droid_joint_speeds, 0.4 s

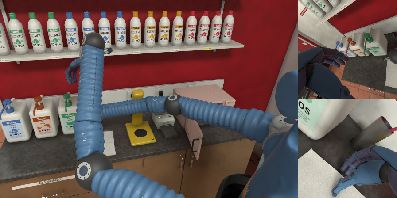R joints 82 16 -106 35 66 -63 79, 1037 -286 876, -5 5 -100, 68 -73 -7, 40, tips 15 14 144, 23 68 142, 6 68 142, -11 68 138. L joints 86 3 -45 71 34 -105 42, 873 -70 1376, 0 0 -100, -100 0 0, 116, tips 15 27 139, 23 -111 142, 6 -111 142, -10 -112 137. Torso joints 473. Camera 176 569 1821, 42 -76 -50, -87 -49 3

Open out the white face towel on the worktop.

[0.00, -0.01, 0.00, -0.01, 0.00, 0.00, 0.00, 0.79, 0.001, 0.009, 0.000, 0.000, -0.013, 0.000, 0.000, -0.016, 0.000, 0.000, -0.014, 0.000, 0.00, 0.00, 0.00, 0.00, 0.00, 0.00, 0.00, 0.00, 0.000, 0.000, 0.000, 0.000, 0.000, 0.000, 0.000, 0.000, 0.000, 0.000, 0.000, 0.000, 0.000]
